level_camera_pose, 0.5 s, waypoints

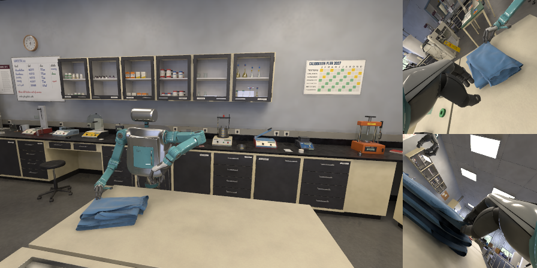R -730 705 1253, 32 50 -81, 18 -87 -47, 2, tips 15 30 125, 20 47 124, 4 48 126. L -281 526 1161, -5 100 -1, 97 5 24, 33, tips 15 -23 124, 21 -71 125, 4 -71 125. Base. Camera 778, 0 18 98, 100 -1 0
R317676563532550419518413453002t500500500i500500500m500500500 L430632540495600499597505524033t500500500i500500500m500500500 B500500500

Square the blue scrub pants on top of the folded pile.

R316675562534550420519413454000t501516495i499491496m501494497 L430631540495600499597505524033i500499499m500499500
